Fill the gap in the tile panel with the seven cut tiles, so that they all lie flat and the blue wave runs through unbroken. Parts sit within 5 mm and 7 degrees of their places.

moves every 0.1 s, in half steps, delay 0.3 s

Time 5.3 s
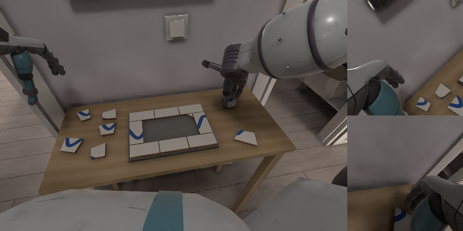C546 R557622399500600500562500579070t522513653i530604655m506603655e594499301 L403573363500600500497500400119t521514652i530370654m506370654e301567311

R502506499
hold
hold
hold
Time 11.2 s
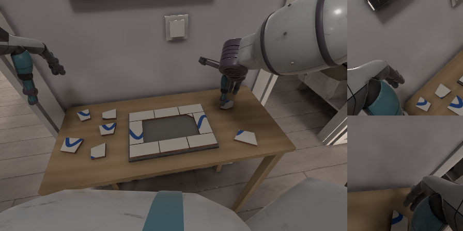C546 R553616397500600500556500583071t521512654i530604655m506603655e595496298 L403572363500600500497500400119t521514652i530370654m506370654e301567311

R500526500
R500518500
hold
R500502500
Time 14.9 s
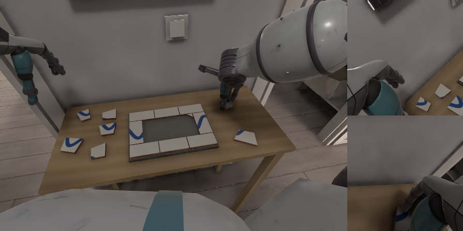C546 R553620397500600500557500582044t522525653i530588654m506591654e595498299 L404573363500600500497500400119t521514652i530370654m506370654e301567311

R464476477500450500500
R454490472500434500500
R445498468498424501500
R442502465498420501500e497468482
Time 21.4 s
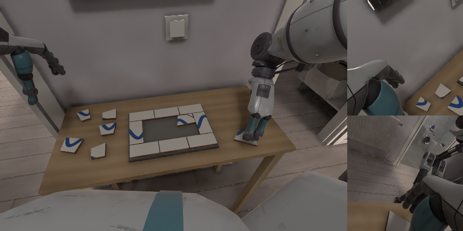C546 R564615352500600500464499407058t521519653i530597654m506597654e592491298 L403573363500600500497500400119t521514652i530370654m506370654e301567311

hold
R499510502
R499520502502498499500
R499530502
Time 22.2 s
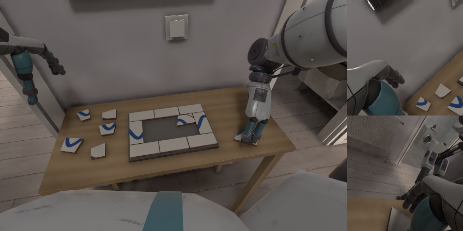C546 R563620353500600500465500406058t521519653i530597654m506597654e591493300 L403573363500600500497500400119t521514652i530370654m506370654e301567311

R500502500
hold
hold
Rt500504500i500498500m500498500
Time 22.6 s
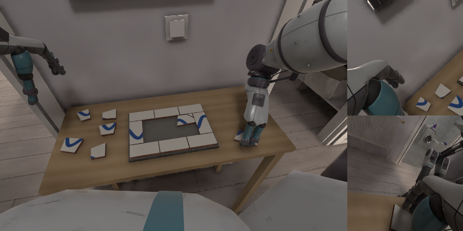C546 R563623353500600500465500406058t521519653i530597654m506597654e591495302 L403573363500600500497500400119t521514652i530370654m506370654e301567311

Rt500506500i500496500m500495500
hold
Rt500504500i500496500m500495500
Rt500503500i500496500m500501500
Rt500503500
Rt500503500i500497500
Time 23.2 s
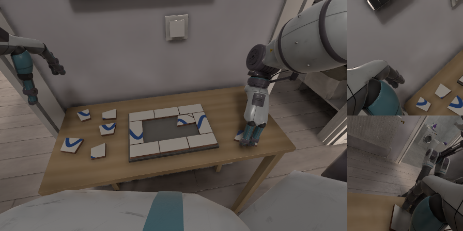C546 R563623353500600500465500406049t521524653i529593654m506593654e591494301 L403573363500600500497500400119t521514652i530370654m506370654e301567311

Rt500503500i500502500
Rt500499500
Rt500503500i500498500m500498500
Rt500504499i500496500
hold
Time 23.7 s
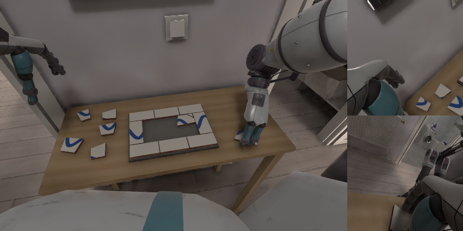C546 R563623353500600500465500406044t522528653i529591654m506593654e591494301 L403573363500600500497500400119t521514652i530370654m506370654e301567311

Rt500505499i500496500m500498500
hold
Rt500504500i500496500m500498500
R500500500t500505499i500496499m500498499
Rt500506499i500495499m500497499
R501500502t501506499i500495499
Rt501506499i500495499m500498500
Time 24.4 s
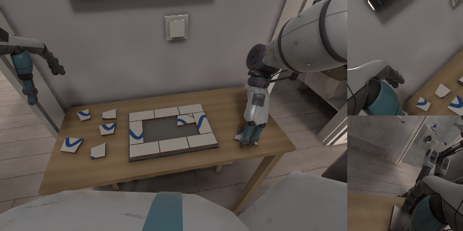C546 R563623353500600500465500406035t522533652i529587654m506590654e591494301 L403573363500600500497500400119t521514652i530370654m506370654e301567311

R500498500t501507499m500498500
R500496500t501508498i500495499
R500496500t501509498i500494499m500497499
hold
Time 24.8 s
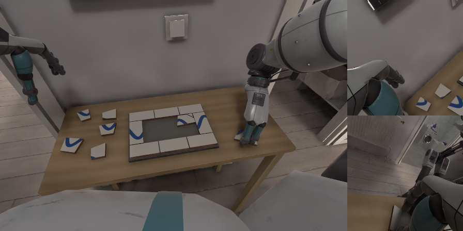C546 R563622353500600500465500406033t522534652i529585654m506589654e591494301 L403573363500600500497500400119t521514652i530370654m506370654e301567311

hold
R500486500
R500472500
R496460499500506500500
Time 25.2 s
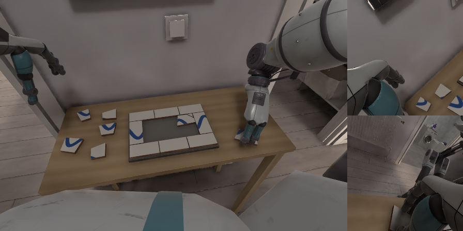C546 R563622353500600500465500406032t521535652i529585654m506589654e591494301 L403573363500600500497500400119t521514652i530370654m506370654e301567311

R488454501500512500500e508486479
R471462507500530500500
R453478510498548501500
R439492512498562501500
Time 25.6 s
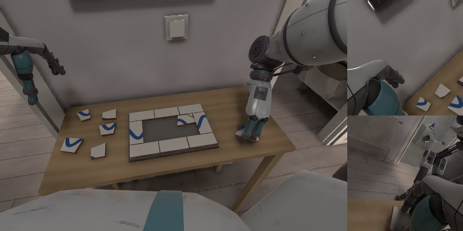C546 R562614353500600501461501408032t521534652i529585654m506589654e593491297 L403572363500600500497500400119t521514652i530370654m506370654e301567311

R430498517501572502500
R425498516502576501500
R425498514503576503500
R425500514501576504500
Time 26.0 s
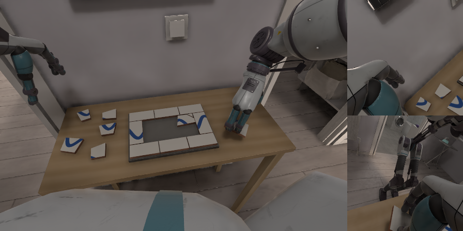C546 R550611356501600500425501434032t521534652i530585654m506589654e594489294 L403573363500600500497500400119t521514652i530370654m506370654e301567311

R427500515501576504500
R426500518503576503500
R425500516503576503500
R425498514502578501500
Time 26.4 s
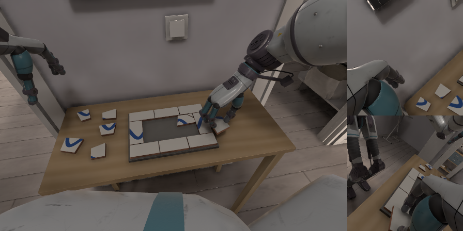C546 R533611360501600499401501485032t521535652i530585654m506589654e594486290 L404573363500600500497500400119t521514652i530370654m506370654e301567311

R425498514502578501500
R423498514504576501500
R423500516504576501500
R425500516502576501500
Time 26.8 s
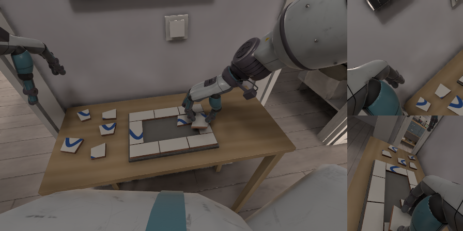C546 R517611363501600499410501543032t521535652i530585654m506589654e586475293 L404572363500600500497500400119t521514652i530370654m506370654e301567311

R425502516502574501500e416468560
R429504515504570501500e448504557
R438510510502564499500e480536554
R458516506502546499500e502552543
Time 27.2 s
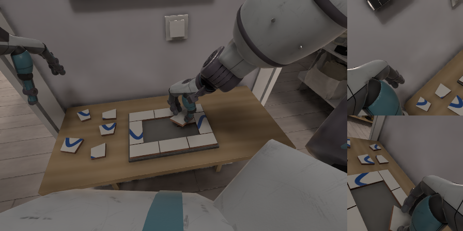C546 R500611367500600499447501585032t521535652i530585654m506589654e567463305 L403573363500600500497500400119t521514652i530370654m506370654e301567311

R476522503502528499500e516556533
R488520501502514499500e523550520
R496514499e521536508
Re515518500
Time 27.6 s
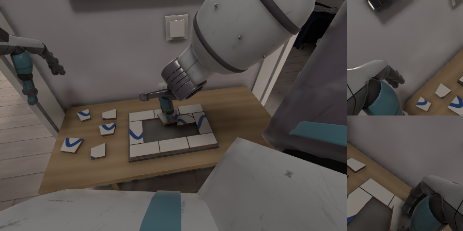C546 R491614369500600500481500598032t521535652i530585654m506589654e566472314 L403573363500600500497500400119t521514652i530370654m506370654e301567311

hold
hold
hold
R500502500
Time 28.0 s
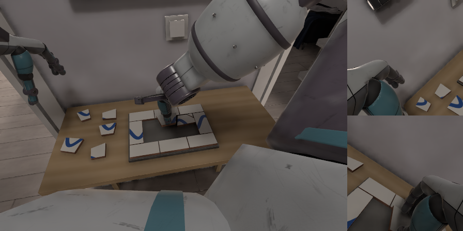C546 R490616369500600500483500598032t521534652i530585654m506589654e568477315 L403573363500600500497500400119t521514652i530370654m506370654e301567311

Re510510499
R501502498e518518497
R503504497e522520496
R501506498e520522496
R499508498e520524498
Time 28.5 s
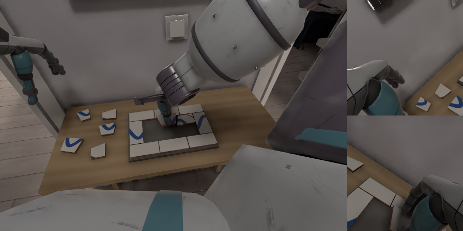C546 R490616369500600500483500598032t521534652i530585654m506589654e570479315 L403573363500600500497500400119t521514652i530370654m506370654e301567311

R500510500e522524498
R502510501e518526499
R503508503e518524497
Re513514496
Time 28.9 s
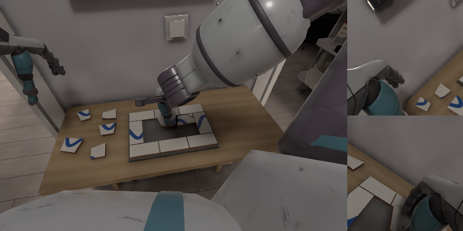C546 R490617368500600500483500598032t521534652i530585654m506589654e575484315 L403572363500600500497500400119t521514652i530370654m506370654e301567311

hold
hold
hold
Rt501507498i500496499m500498499e506506498 L501506502500498500500t500497501i500503501m500503500e498494499
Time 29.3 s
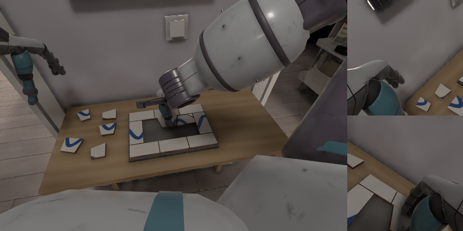C546 R491619369500600500483500598032t521534652i530585654m506589654e577487314 L404573363500600500497500400119t521514652i530370654m506370654e301567311

Rt500498500i500502500m500502500e513514496 L502514506500494500500t500494501i500507501m500507500e496488499
R501498502t500489501i500509501m500506501e517516493 L505534515500486500500t500491501i500510501m500510500e499492502
R502494499t500485501i500511501m500507501e518516490 L505554524500476500500t500489500i500510500m500511500e511512509
R500484500e523514485 L506572527500470500500t500489500i500509500m500511500e523534514
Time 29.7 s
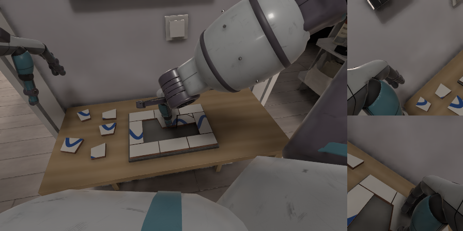C546 R491619369500600500483500598033t521534652i530585654m506589654e578489314 L404574364500600500499500400117t522511653i530374655m506373654e301566311

R500470500e526508476 L509582529500466500500t500489500i500510500m500511500e532546516
R508456500e521486467 L509586531500462500500t500490500i500510500m500511500e531534520
R518444499e519466457 L507586538502462501500t500489500i500510500m500511500e528520523
R541450498 L503582547502466501500t500489500i500510500m500510500e531526520
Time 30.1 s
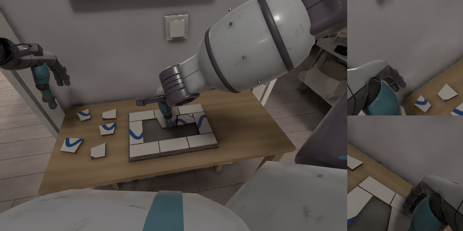C546 R491615369500600500483500598055t521520653i530596655m506596655e583491311 L405589369500600499521499402089t522497653i530387655m506387654e305572313

R568464499 L501578554500470500500t500494500i500503500m500502500e534536517
R591478498 L501564546500478500500t500501500m500501500e528532510
R603484497 L503548532502486501500t499500500i500501500m500502500e519522507
R607486495 L501528516t500498500i500503500m500501500
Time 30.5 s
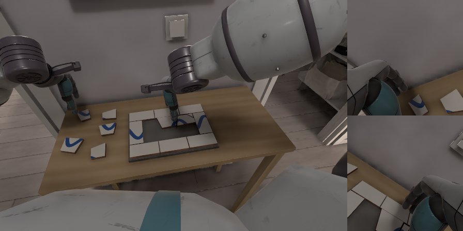C546 R500605368500600501482500598056t521520653i530596655m506596655e590486298 L405607379501600499545499411066t522485653i530399655m506399654e312578318

R607486495 L499516504t501487499i500509499m500504499
R608486497 Lt500498500i500501500m500501500
R608486497e519484422 Li500499500m500501500
R608486497e505470434
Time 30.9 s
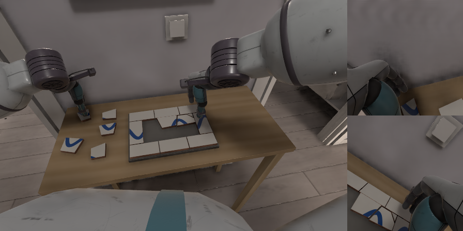C546 R523602368499600501482499598056t521520653i530596655m506596655e602487276 L406614384500600500551500414061t522482653i530402655m506400654e314581318

R608486497e492456446
R608488497
R604488499
R589488499 L500500500
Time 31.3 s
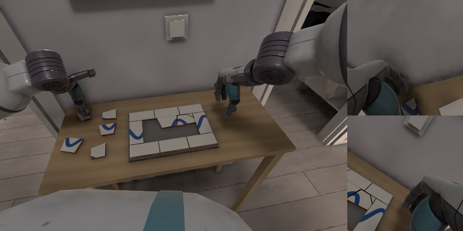C546 R546599367499600501482499598056t521520653i530596655m506596655e604482260 L406614384500600500551500414062t521483653i530401655m506401654e314581318

R577490498e449426517
R573490499e488478489
R585488500e546554436
R599490496e570596413
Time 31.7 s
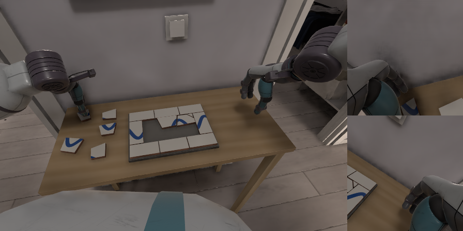C546 R567596366499600501482499598056t521520653i530596655m506596655e595466258 L406614384500600500551500414062t521483653i530401655m506401654e314581318

R596490494e555590425
R582490496499500498500e535566448
R554492499
R528494502
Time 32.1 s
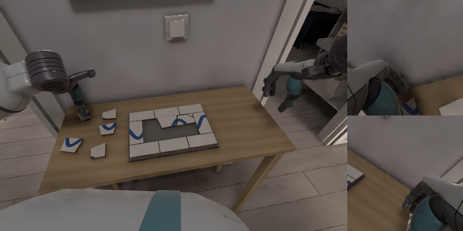C546 R586594365499600501482499598056t521520653i530596655m506596655e607483243 L406614384500600500551500414062t521483653i530401655m506401654e314581318

R511498501
R504500499
hold
hold
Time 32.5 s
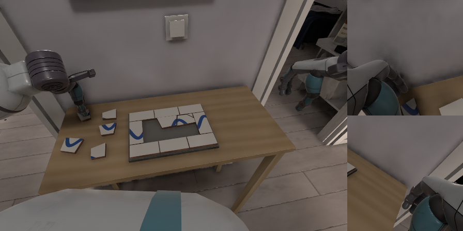C546 R594593366500600500482500598056t521520653i530596655m506596655e610489238 L405614384500600500551500414062t521483653i530401655m506401654e314581318

L497512503500498500500
L495526504
L495532504
L497532503
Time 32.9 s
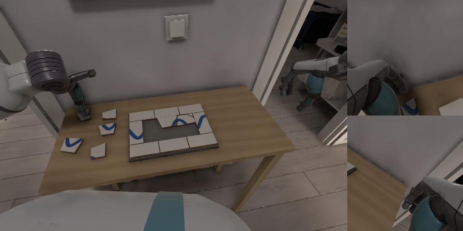C546 R594593365500600500482500598056t521520653i530596655m506596655e610489238 L405615384500600500551500414062t521483653i530401655m506401654e314582318

L498528501
L500520500
L500510500
hold
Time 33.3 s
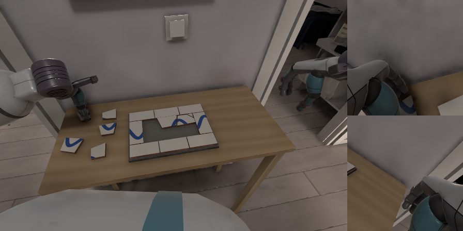C546 R594593365500600500482500598056t521520653i530596655m506596655e609488238 L405622385500600500552500414062t521483653i530401655m506401654e314584316

hold
Li500502500m500501500
Li500505500m500505500
Li500505500
Li500505500m500505500
Li500505500m500505500
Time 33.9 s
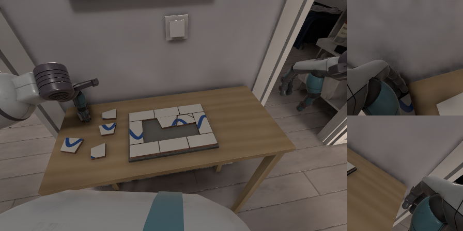C546 R594593365500600500482500598056t521520653i530596655m506596655e609488238 L405623385500600500552500414062t521483653i530402655m506401654e314585315

Li500505500m500505500
Li500505500m500505500
Lt500499500i500501500m500499500
Lt500492499i500503499m500500499
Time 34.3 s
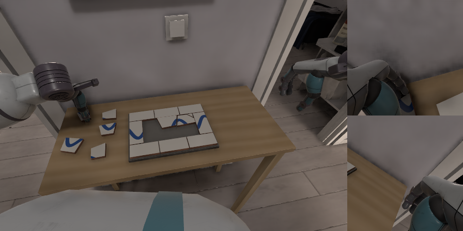C546 R594593365500600500482500598056t521520653i530596655m506596655e609488238 L405623385500600500552500414055t521483653i530408655m506408654e314585315

hold
Lt501492500i500504500m500502500
Li500505499
Lm500503500
Li500505499
hold
Lt500495500i500503500m500501500
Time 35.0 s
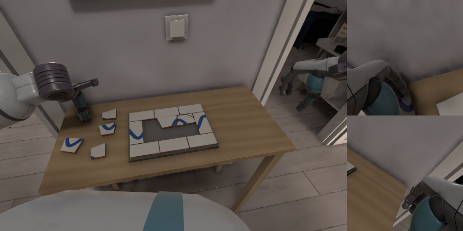C546 R594593365500600500482500598056t521520653i530596655m506596655e609488238 L405623385500600500551500414053t521482654i530410655m506409655e314585315

Lt500498500i500501500
L500500500t500501500i500499500m500499500
hold
Lt500501500i500499500m500499500
Lt500501500i500499500m500499500
hold
L500500500t500501500m500499500
L500498500
hold
Lt500499500i500497500m500498500
Lt500497500m500497500
Lt500496500
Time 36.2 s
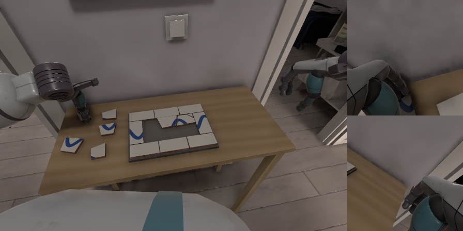C546 R594593365500600500482500598056t521520653i530596655m506596655e609488238 L405623385500600500552500414057t521484654i530408655m506407655e314585315

Li500503500m500502500
Lt500494500i500505500m500505500
Lt500494500i500505500m500505500
Lt500499500i500501500m500505500
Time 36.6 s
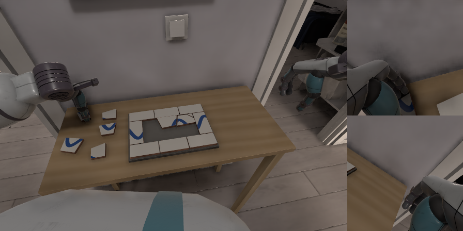C546 R594593365500600500482500598056t521520653i530596655m506596655e609488238 L405623385500600500551500414056t521481654i530406655m506405655e314585315

Lt501496499i500503499m500501499
Lt501493499i500504499m500501499
hold
Li500504500m500502500
hold
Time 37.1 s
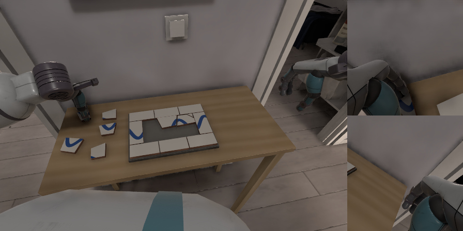C546 R594593365500600500482500598056t521520653i530596655m506596655e609488238 L405622384500600500551500414049t521478653i530410654m506409654e314585315

Lt500494500m500503500
Lt500494499i500504499
Lt500493499i500504499
Li500504499m500503499
L500502500
hold
Lt500496500i500503500m500502500
L500502500t501496500i500503500
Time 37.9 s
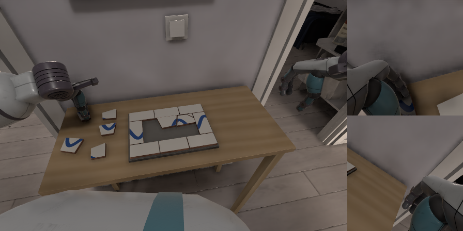C546 R594593365500600500482500598056t521520653i530596655m506596655e610488238 L405622384500600500552500414039t521472652i530414654m506412654e314584316

Lt501495500i500503500m500502500
L500500500t501494499i500503499m500503499
Li500504499
L501498502t501493498i500505499
Lt501491498m500504499
L500496500t501490498i500506499
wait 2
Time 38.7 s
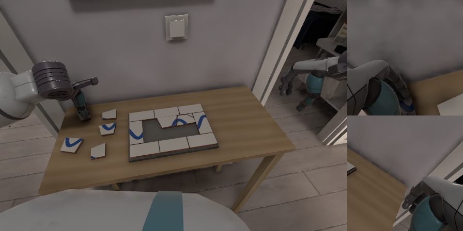C546 R594593365500600500482500598056t521520653i530596655m506596655e609488238 L405622385500600500551500414037t522471653i530415654m506412654e314584316

hold
L500488500
L502474499e501486510
L506462498e505482515
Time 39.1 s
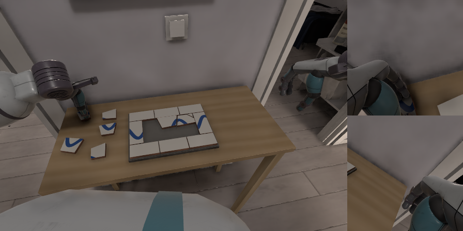C546 R594593365500600500482500598056t521520653i530596655m506596655e609488238 L405621385500600500551500414037t521471653i530415654m506412654e314584316

L516456497e513486521
L539464492498502501500e532498532
L563476488498506501500e548502542
L584490481500508500500e554482557
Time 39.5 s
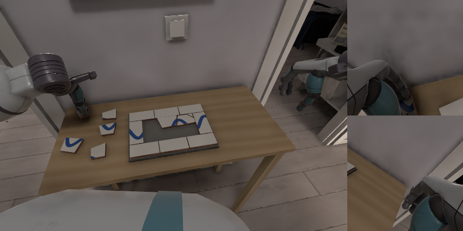C546 R594593365500600500482500598056t521520653i530596655m506596655e609488238 L406614384500600501552500414037t521471653i530415654m506412654e315581319

L596496480500508500500e558454570
L600500479498508501500e562438576
L600500479498508501500e565432572
L598498477500508500500e572428568
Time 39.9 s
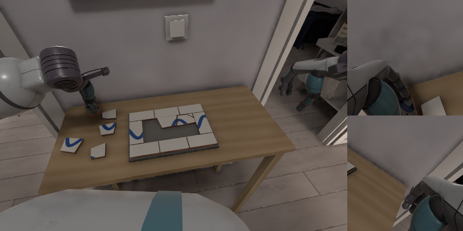C546 R594593365500600500482500598056t521520653i530596655m506596655e609488238 L424611381500600500547500412037t521471653i530415654m506412654e326577331

L598498479499508498500e578422565
L600500477498508499500e583420561
L600498477498508499500e592414556
L598498479500508500500e600406550
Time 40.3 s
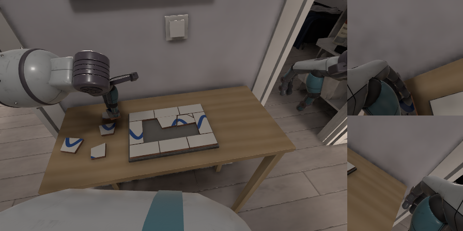C546 R594593365500600500482500598056t521520653i530596655m506596655e609488239 L445611376500600501542501409037t521471653i530415654m506412654e343561346

L598498479500508500500e604412540
L598498479499508498500e605426530
L598498479498508499500e602446522
L598498477498508499500e600474514
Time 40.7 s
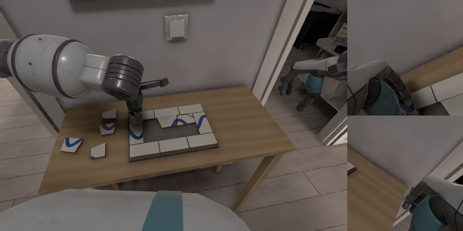C546 R594593365500600500482500598056t521520653i530596655m506596655e609488239 L467611371499600501536501407037t521471653i530415654m506412654e365542357

R500500500 L600498477499508498500e598496508
L600498479501508498500e593510504
L598500479500508500500e592510500
L592502481500508500500e589506497
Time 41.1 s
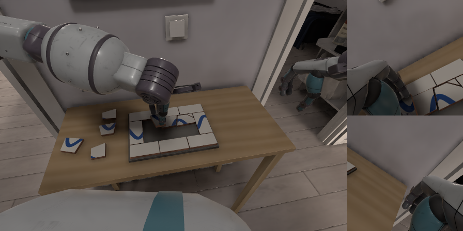C546 R594593365500600500482500598056t521520653i530596655m506596655e609488239 L489611366500600500531500405037t521471653i530415654m506412654e387535360

L582506482501506498500e575508494
L559510487501504498500e555512494
L535512492e526532495
L515514495499502498500e507542496
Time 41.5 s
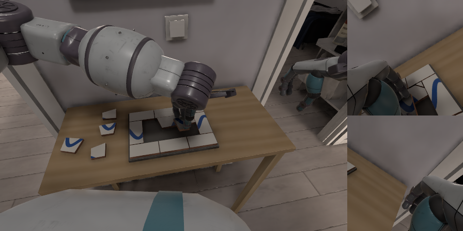C546 R594593365500600500482500598056t521520653i530596655m506596655e609488238 L510612362499600500526500403037t521471653i530415654m506412654e407537360

L504510499e499532498
L498508501e496522499
hold
hold
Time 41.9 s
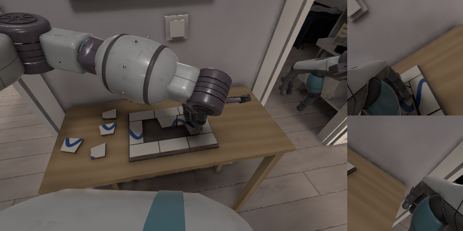C546 R594593365500600500482500598056t521520653i530596655m506596655e610488238 L514614361500600499525499403037t521471653i530415654m506412654e411544359

hold
hold
L501500502e499514498
L501502504500498500500e499524498
L501504504e501524498
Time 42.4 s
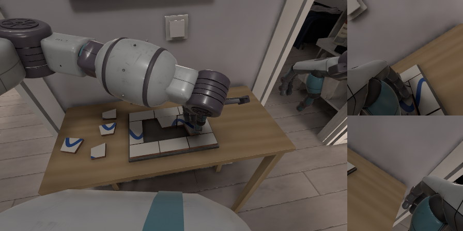C546 R594593365500600500482500598056t521520653i530596655m506596655e610488238 L514615361500600500525500403037t521471653i530415654m506412654e410545359

L501504502e497528497
L501506502
L500512500
L502510499
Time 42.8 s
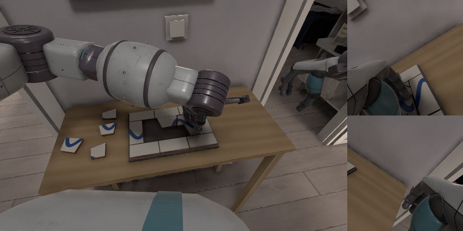C546 R594593365500600500482500598056t521520653i530596655m506596655e610488238 L515615361500600499525499403037t521471653i530415654m506412654e410550358

L502508501
L498500501
hold
L500500500
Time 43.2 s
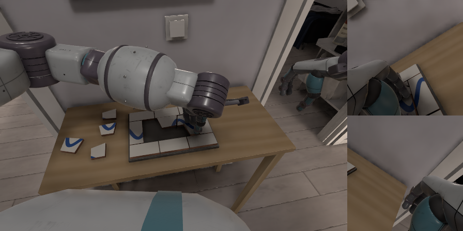C546 R594593365500600500482500598056t521520653i530596655m506596655e610488238 L515616361500600499525499403037t521471653i530415654m506412654e410552358

hold
hold
hold
L500498500502500501500
